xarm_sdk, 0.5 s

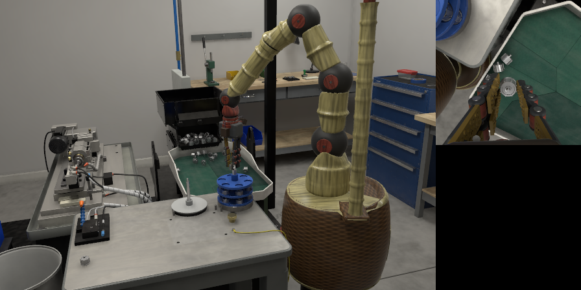R 400 -177 96, 0 -1 -100, 81 -58 1, 26. Base. Camera 275 1406 690, 11 -95 -31, -99 -10 -4
arm.set_servo_cartesian([399.6, -176.7, 96.1, 179.6, 0.2, 54.5])
arm.set_gripper_position(167)
base.move(0.0, 0.0, 0.0)

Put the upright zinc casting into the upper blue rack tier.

arm.set_servo_cartesian([361.3, -66.8, 138.8, 179.9, -0.2, 71.8])
arm.set_gripper_position(0)
base.move(0.1, 0.1, 0.0)
